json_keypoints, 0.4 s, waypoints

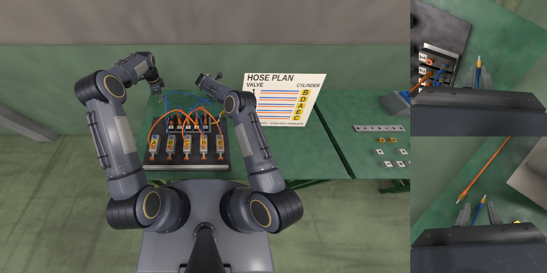R 731 -92 60, 40 -46 -79, -75 -66 1, 35. L 640 259 133, 1 -4 -100, 96 28 0, 10. Base. Head 0 60. Camera 42 1 715, 50 0 -87, 0 -100 0
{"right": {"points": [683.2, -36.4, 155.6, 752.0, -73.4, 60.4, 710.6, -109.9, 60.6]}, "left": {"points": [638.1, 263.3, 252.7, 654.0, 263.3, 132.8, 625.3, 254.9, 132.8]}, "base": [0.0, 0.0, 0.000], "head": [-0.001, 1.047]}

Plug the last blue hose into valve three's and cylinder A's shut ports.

{"right": {"points": [691.9, -52.5, 119.5, 758.3, -87.6, 22.0, 716.3, -123.5, 22.0]}, "left": {"points": [637.9, 263.4, 252.9, 649.1, 261.9, 133.0, 629.9, 256.2, 133.0]}}
